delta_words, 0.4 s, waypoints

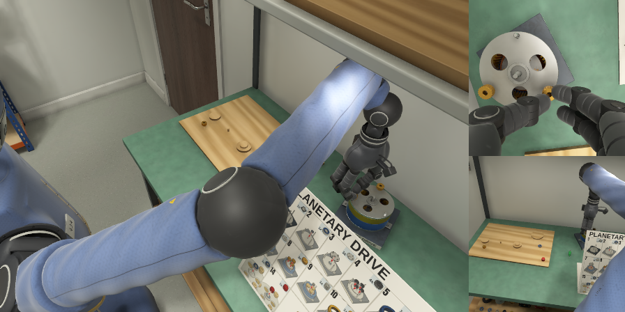R 305 726 593, 0 100 0, -94 0 -34, 4, tips 0 -7 174, 15 15 175, -15 25 178. Base. Camera 844, -1 71 71, 100 2 0

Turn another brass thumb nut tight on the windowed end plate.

R right 6 down 2 near 3 cw 47 close 4t500503499i500491496m500500500 B500500500
